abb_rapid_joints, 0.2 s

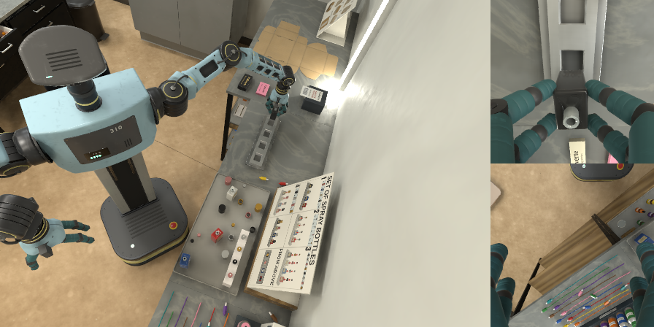R joints -19 131 45 121 132 -85 -38, 357 -201 399, 0 0 -100, 0 100 0, 112, tips 19 -66 131, 19 66 131, -19 66 131, -19 -66 131. L joints 80 117 -118 57 -63 62 151, 46 757 106, 0 0 -100, -77 -64 0, 24, tips 19 18 131, 19 -22 131, -19 -20 131, -19 20 131. Torso joints 724. Base. Camera 711 15 1198, -37 35 -86, 51 85 13
T_ROB_R: MoveAbsJ [-19.4,130.7,44.8,121.4,131.9,-84.8,-37.9], vmax, fine, tool0;
T_ROB_R: g_MoveTo 111.7;
T_ROB_R: Set_thumb [18.6,-65.8,131.2];
T_ROB_R: Set_index [18.6,65.7,131.2];
T_ROB_R: Set_middle [-18.6,65.7,131.2];
T_ROB_R: Set_ring [-18.6,-65.7,131.2];
T_ROB_L: MoveAbsJ [79.9,117.2,-118.5,56.9,-63.2,62.2,151.5], vmax, fine, tool0;
T_ROB_L: g_MoveTo 24.0;
T_ROB_L: Set_thumb [18.6,18.3,130.6];
T_ROB_L: Set_index [18.6,-21.9,130.9];
T_ROB_L: Set_middle [-18.6,-19.9,130.8];
T_ROB_L: Set_ring [-18.6,20.4,130.6];
Set_torso [723.7];
Set_base [0.0,0.0,0.0];

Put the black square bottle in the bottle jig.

T_ROB_L: MoveAbsJ [79.6,117.5,-118.1,57.6,-63.3,62.1,151.8], vmax, fine, tool0;
T_ROB_L: g_MoveTo 9.5;
T_ROB_L: Set_thumb [18.6,3.2,125.4];
T_ROB_L: Set_index [18.6,3.1,120.1];
T_ROB_L: Set_middle [-18.6,3.6,121.0];
T_ROB_L: Set_ring [-18.6,-3.3,121.1];
